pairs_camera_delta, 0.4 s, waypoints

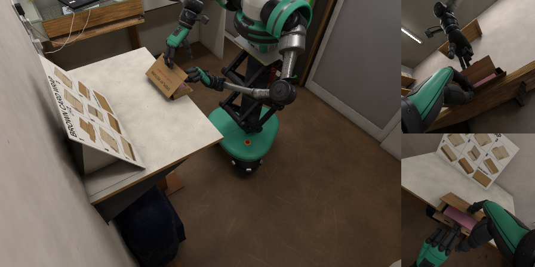R -86 -312 1112, 10 71 70, -81 47 -35, 90, tips 15 -6 125, 24 99 126, 6 100 125, -9 40 66, -21 39 59. L -89 -244 1175, -88 40 -24, 6 61 79, 0, tips 15 -41 124, 25 -52 126, 7 -53 125, -10 -43 56, -22 -41 51. Base. Camera 1694, -1 -64 -77

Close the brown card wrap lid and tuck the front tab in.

R: position x=-15 y=+1 z=-17 rotation rx=-2.1 ry=-1.4 rz=+1.9 grip=-1 thumb thumb_x=+0 thumb_y=+0 thumb_z=+0 index index_x=-1 index_y=+1 index_z=+0 middle middle_x=+0 middle_y=-1 middle_z=+1 ring ring_x=+0 ring_y=+0 ring_z=+0 little little_x=-1 little_y=+0 little_z=-1 | L: position x=+0 y=+0 z=+0 rotation rx=+0.0 ry=+0.1 rz=+0.0 thumb thumb_x=+3 thumb_y=-25 thumb_z=-11 index index_x=-4 index_y=+12 index_z=-5 middle middle_x=-2 middle_y=+9 middle_z=-5 ring ring_x=+0 ring_y=+0 ring_z=+0 little little_x=+1 little_y=+1 little_z=+0 | base forward=+0 left=+0 turn_left=+0.0
